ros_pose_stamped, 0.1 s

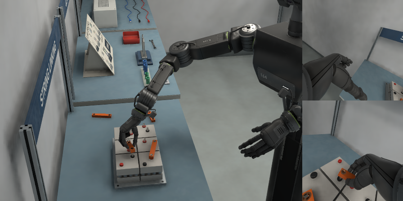R 665 -233 130, 9 28 -96, 98 -18 4, 16, tips 13 24 105, 20 52 105, 5 52 105, -8 36 48, -18 34 44. L 507 252 396, 31 -71 -64, -89 -44 6, 81, tips 13 10 103, 18 -89 104, 3 -89 105, -11 -90 102, -24 -88 86. Base. Camera 1248 937 1112, -44 -74 -51, -86 52 -2
right_pose: {position: {x: 0.6650, y: -0.2332, z: 0.1295}, orientation: {x: -0.759, y: -0.635, z: -0.125, w: 0.077}}
right_gripper: {position: 0.0157}
right_thumb: {thumb_x: 0.0128, thumb_y: 0.0237, thumb_z: 0.1045}
right_index: {index_x: 0.0204, index_y: 0.0519, index_z: 0.1055}
right_middle: {middle_x: 0.0049, middle_y: 0.0520, middle_z: 0.1055}
right_ring: {ring_x: -0.0085, ring_y: 0.0355, ring_z: 0.0485}
right_little: {little_x: -0.0184, little_y: 0.0344, little_z: 0.0440}
left_pose: {position: {x: 0.5072, y: 0.2522, z: 0.3961}, orientation: {x: 0.776, y: -0.465, z: 0.346, w: 0.249}}
left_gripper: {position: 0.0806}
left_thumb: {thumb_x: 0.0126, thumb_y: 0.0103, thumb_z: 0.1033}
left_index: {index_x: 0.0178, index_y: -0.0890, index_z: 0.1043}
left_middle: {middle_x: 0.0033, middle_y: -0.0895, middle_z: 0.1053}
left_ring: {ring_x: -0.0106, ring_y: -0.0901, ring_z: 0.1021}
left_little: {little_x: -0.0236, little_y: -0.0879, little_z: 0.0857}
base: {forward: 0.0000, left: 0.0000, turn_left: 0.000}

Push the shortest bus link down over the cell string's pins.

right_pose: {position: {x: 0.6643, y: -0.2332, z: 0.1228}, orientation: {x: -0.764, y: -0.629, z: -0.125, w: 0.076}}
right_gripper: {position: 0.0007}
right_thumb: {thumb_x: 0.0138, thumb_y: 0.0317, thumb_z: 0.1025}
right_index: {index_x: 0.0193, index_y: 0.0479, index_z: 0.1045}
right_middle: {middle_x: 0.0055, middle_y: 0.0490, middle_z: 0.1044}
right_ring: {ring_x: -0.0085, ring_y: 0.0346, ring_z: 0.0496}
right_little: {little_x: -0.0182, little_y: 0.0341, little_z: 0.0442}
left_pose: {position: {x: 0.5072, y: 0.2523, z: 0.3960}, orientation: {x: 0.776, y: -0.465, z: 0.346, w: 0.248}}
base: {forward: 0.0000, left: 0.0001, turn_left: 0.000}
